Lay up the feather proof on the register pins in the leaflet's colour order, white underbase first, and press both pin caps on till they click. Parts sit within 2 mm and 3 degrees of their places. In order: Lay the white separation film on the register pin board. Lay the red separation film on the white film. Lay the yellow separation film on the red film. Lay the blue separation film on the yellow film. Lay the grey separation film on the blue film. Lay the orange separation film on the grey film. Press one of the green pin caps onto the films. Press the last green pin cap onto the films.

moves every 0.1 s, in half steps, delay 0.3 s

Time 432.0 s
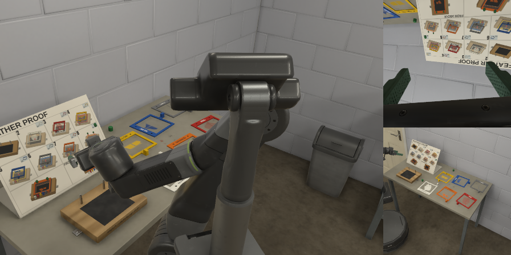C531 R434645450457545578420520444110e534571385

hold
B500498502
B501491507
B502482514
B503472521
B504464528
B505456534
B505450539
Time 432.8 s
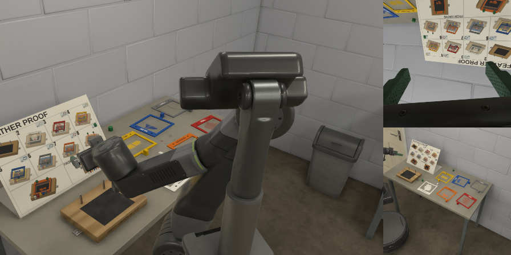C531 R437645450455545577421520442110e537571388

B506444544
B508439548
R501500504 B509434551
B509432553
B509431554
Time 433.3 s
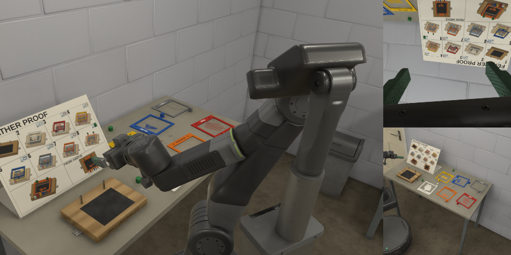C531 R451645452444545570430520431110e557571403

B509430554
B509431553
B508434552
B508437549
B507441546
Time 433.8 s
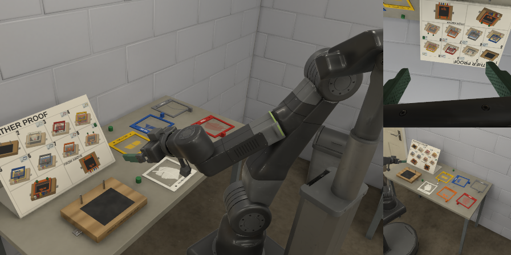C531 R470645460432545557445520419110e583571432

B507447541
B506454536
B504461530
B503469524
B502478518
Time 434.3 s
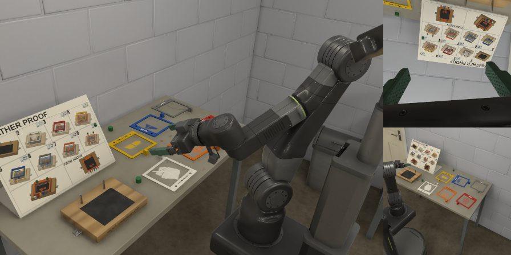C531 R484645469423545545460520410110e602571462

B501487511
hold
hold
hold
hold
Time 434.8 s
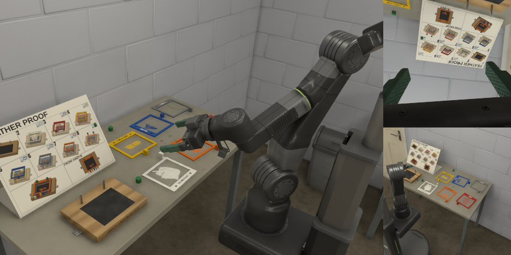C531 R490645473420545539467520408110e608571477

R497504515493512504460
R493506528483524507460
R491510538478536511460
R490512545474544511500
R491512547473548516460
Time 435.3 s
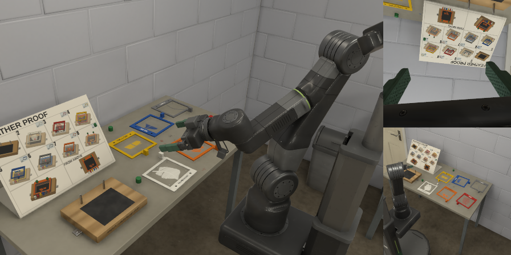C531 R489645474421545542461516409110e607571476

R493512548471548518460
R493512546473544520500
R494512542475544519500
R494514540478546521500
R496514542476546523500
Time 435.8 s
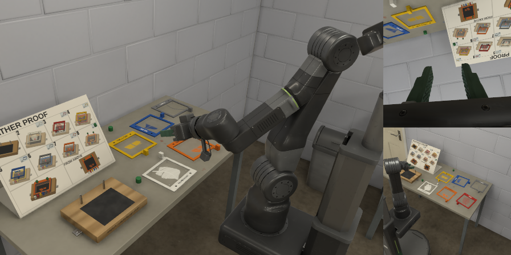C531 R487649488437549561425484435040e595567469

R496516544476546523500
R498516541476548525500
R498516539480546524500
R497516537481544526500
R499518537481546526500
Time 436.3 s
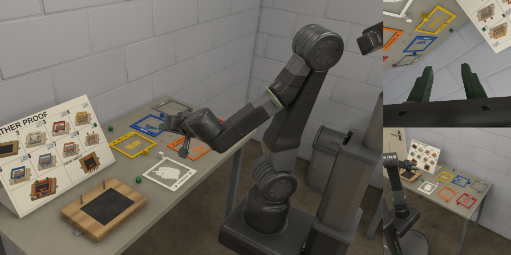C531 R486653499456552573413456478040e581565465

R499520535481548528500
R499520535483548528500
R500520533485546527500
R500520533485544527500
R500522531485544529500
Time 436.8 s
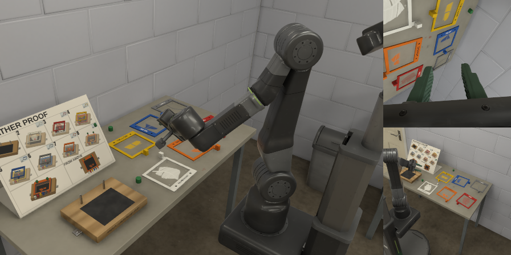C531 R485657508473556578425437520040e571565463

R502524532488548531500
R502526532488550531500
R500526531488548531500
R501526528490546531500
R501526524489546529500
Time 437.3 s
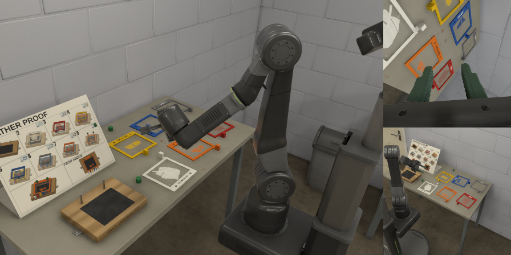C531 R486664517493562578466425557040e556567464

R502526522491544526500
R501526524491544528500
R501526524492548530500
R501528524492550530500
R500530522493550528500
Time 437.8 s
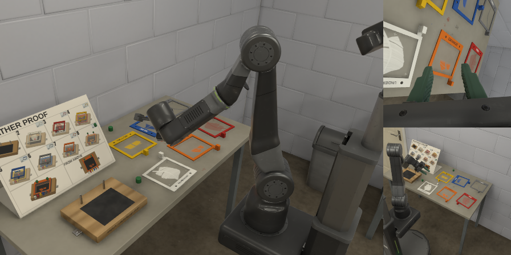C531 R486671523506568573509427568040e547568466

R500530522495548527500
R500528520495546527500
R498528521495548527500
R498530521496550529500
R498530521496550529500
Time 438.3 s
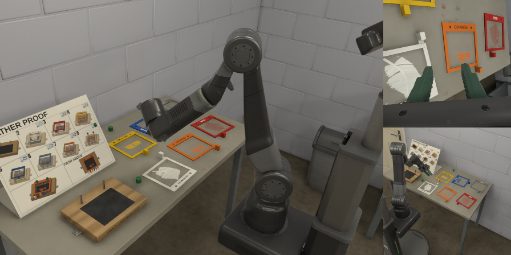C531 R485679530518576563557440556040e538572470

R498526519495548527500
R496526519495548525500
R496526519495548525500
R496526519497550525500
R493526518497550525500
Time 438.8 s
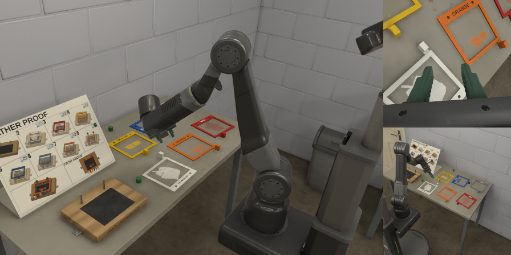C531 R484688536524584548591464519040e529576477

R494524520497550525500
R494524520497550525500
R492524520497550525500
R490522520496550523500
R491516518496544521500
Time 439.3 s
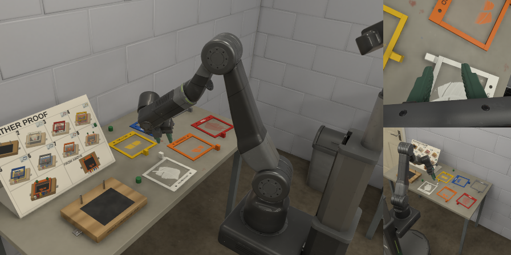C531 R482694541523591536596484479040e525579482

R495512515497534517500
R497506507500520508500
hold
hold
R502498500
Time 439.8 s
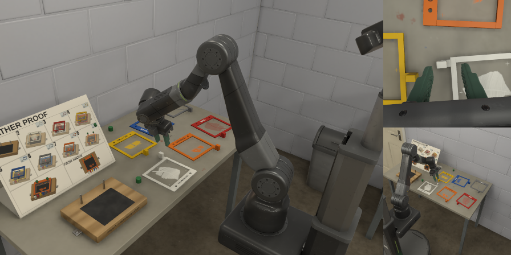C531 R480699546518595525582499443040e523581488

hold
hold
hold
R504498499
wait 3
R492524500500498500494
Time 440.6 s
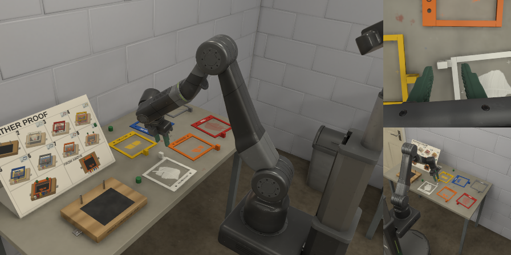C531 R480699546518595525582500443040e522582489

R484550499
R489564504500498500500
R500564510500498502504
R506552511
R505534507
R505516503
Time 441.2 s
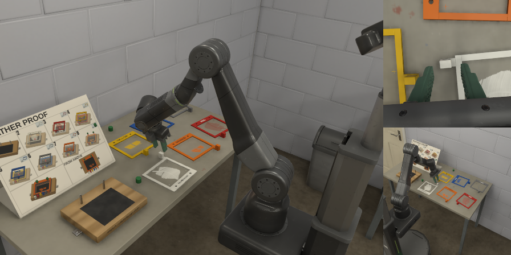C531 R477708546518595525583499444034e516586491

hold
hold
R502498500500500500466
hold
hold
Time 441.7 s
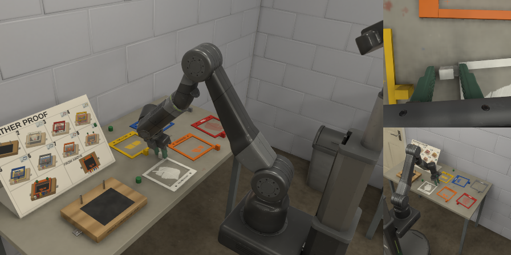C531 R478717548517595525583500444034e512590495

hold
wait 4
R500484500
R500466500
R502450500
R504442497
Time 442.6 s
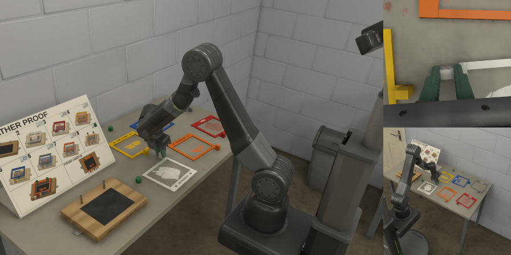C531 R478717548517595525583500444019e512590495

R502444498
R502456500
R500478500
R502492500
hold
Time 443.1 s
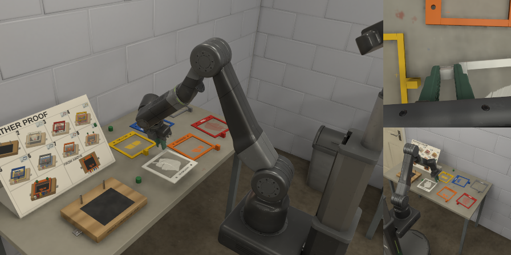C531 R478704548517595525583500444019e519584491

hold
R496484478500492500500
R490470457500482500500
R484464442500466500500
R484468438498452500500
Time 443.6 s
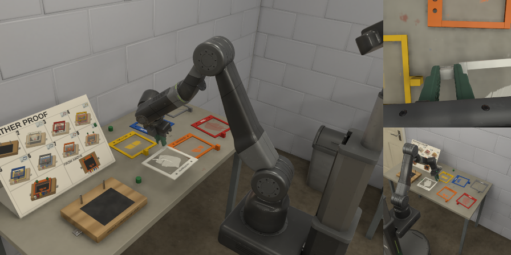C531 R478702548517595525583500444019e520583491

R482476440498446500500
R482486442500444500500
R482492442500444500500
R484494440498444500500
R484496440498442500500
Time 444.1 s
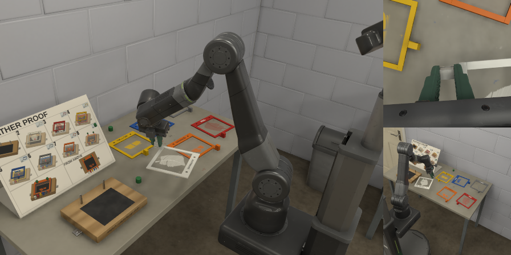C531 R474694534508595530597500475019e527577480

R484498440498442500500
R484498440500444500500
R484498440500444500500
R484498438498444500500
R484498438498444498500
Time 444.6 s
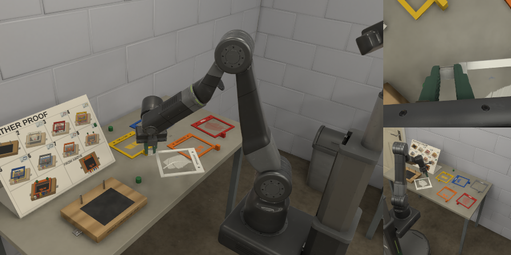C531 R469693518491595529596500529019e533574473

R484498438500444498500
R484498438500444500500
R486498438500444500500
R486498438498444500500
R486498438498444500500
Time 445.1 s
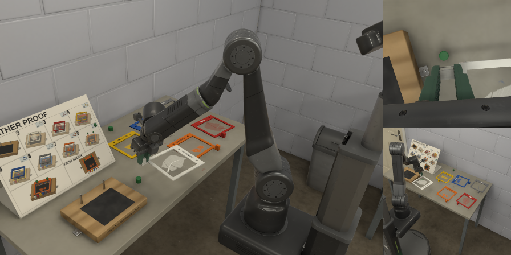C531 R463693502478595521568500573019e537572468

R488498437500442500500
R488498437500442500500
R488498437500444500500
R488498439500444500500
R488498437500442498500
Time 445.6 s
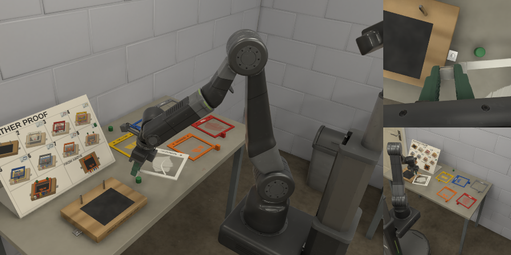C531 R459693485470595507521500598019e539571464

R488498437500442498500
R488498437500444500500
R490496439498444500500
R490496439498444500500
R489498433500442500500
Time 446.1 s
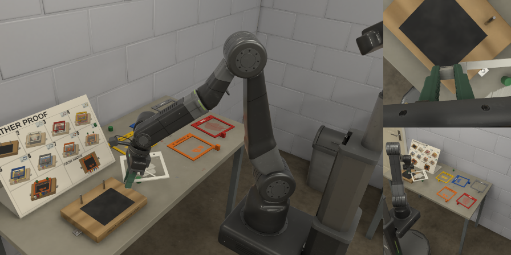C531 R454693466472595489464500593019e536572461

R488500427500446500500
R487504425500462500500
R488510427500478500500
R489514443
R493518465
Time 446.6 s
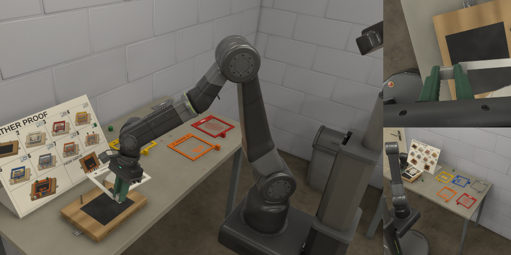C531 R451693450480595477425500566019e532574457

R497510484
hold
hold
hold
hold
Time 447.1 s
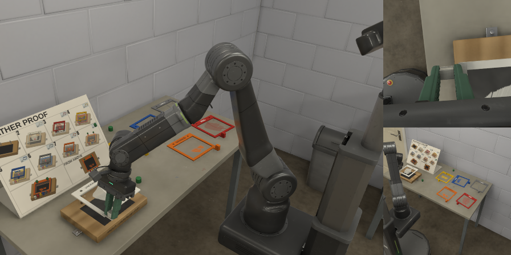C531 R448696437483595475419500559019e527577452

hold
R502504500500498502500
R500508498500496502500
R500508500
R500506502
R502508502
R502512502
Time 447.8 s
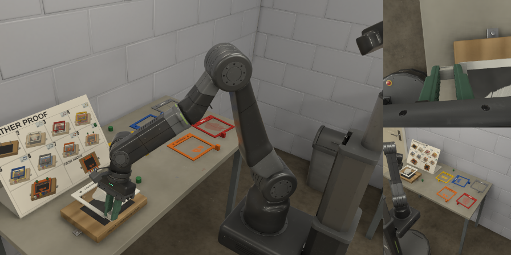C531 R448697436482595475418500558019e526577452

R502516502
R502520502
R502526502
R502530502
R502530502
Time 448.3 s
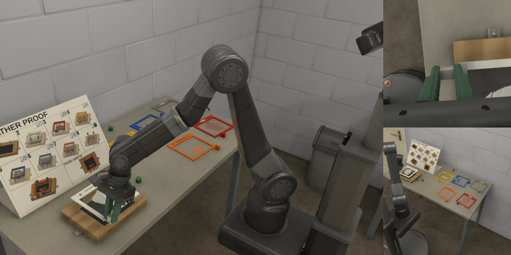C531 R448701436482595475418500558019e524578451

R502526502
R502514502
hold
hold
R502498500500500500515
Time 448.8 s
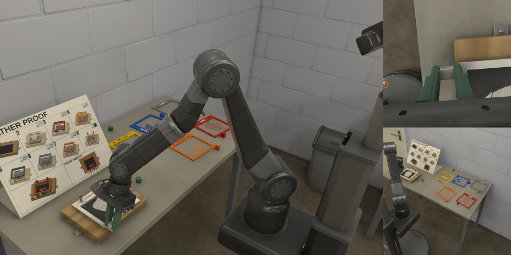C531 R448709436482595475418500558019e518582450

R502498500500500500509
hold
R502500502
hold
hold
hold
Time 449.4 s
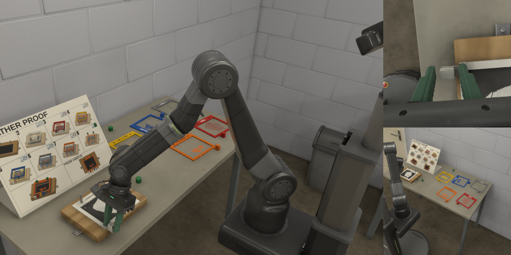C531 R448709436482595475418500558028e518582450

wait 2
R505478505
R511456512500500502512
R519438525
R528434537500502500500
R541450561500508500500
R555472581500514500500
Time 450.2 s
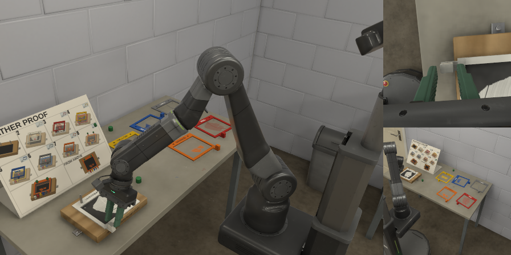C531 R449703438482595475418499558029e522580451

R561488590500522500500
R563496592500528500500
R563500592500532500500
R561502592500534498500
R561502594500534500500
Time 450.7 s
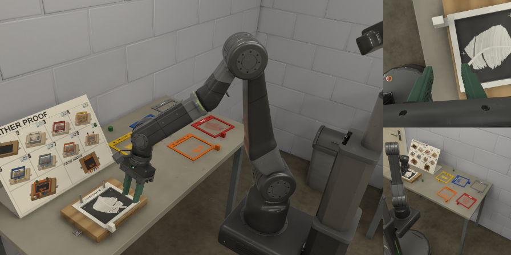C531 R463694459477595478428499570040e540571461

R561500594500534500500
R561500594502534500500
R561502594502534500500
R561502594500534500500
R561500594500534500500
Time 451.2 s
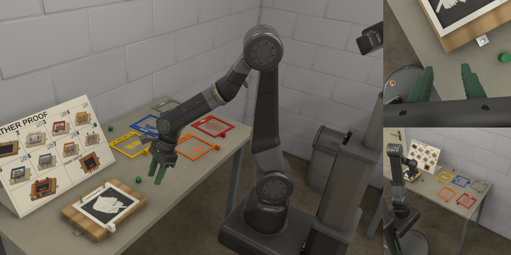C531 R478694482472595484451500587040e549568467

R561500594502534500500
R563502594502534500500
R563502594502534498500
R561500594502534500500
R562500596502534500500
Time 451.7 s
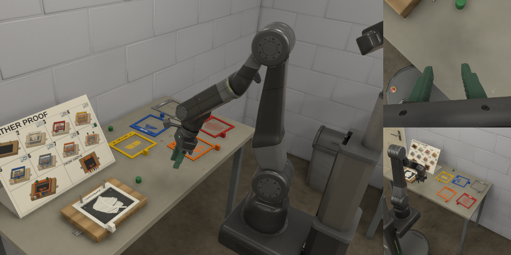C531 R495694506468595493480500598040e557567471

R562502596500534500500
R562502596500534500500
R563502594502534498500
R563500594502534498500
R562502596502534500500
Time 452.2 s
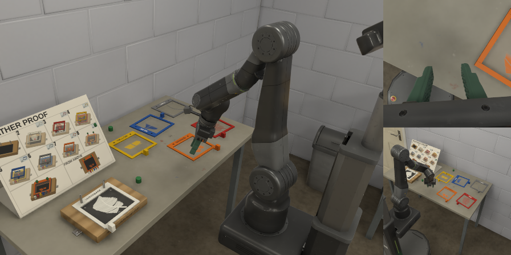C531 R512695531467594503511501599040e560567477

R562502596502534500500
R564502595502534500500
R563500594502534500500
R563500594502534500500
R563500594500532500500
